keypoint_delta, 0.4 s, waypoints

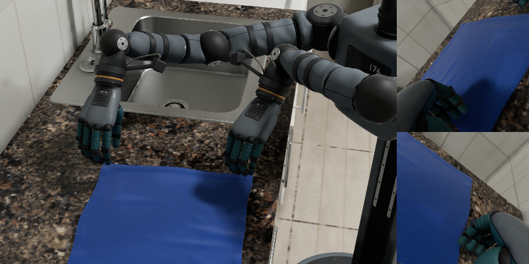R -189 829 1026, 0 100 -5, -25 -5 -97, 45, tips 15 17 125, 21 77 125, 4 77 126, -12 78 122, -28 79 109. L 87 829 994, -3 100 -4, 61 5 79, 45, tips 15 -17 124, 21 -77 125, 4 -77 126, -12 -77 122, -27 -80 109. Camera 1794, 0 61 80, 100 1 0

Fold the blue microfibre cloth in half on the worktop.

R499539499499499496502500505t500500500i500500501r500500500l500500500 L499539499497501497503501504t500500500i500500500m500500500r500500500l500500500
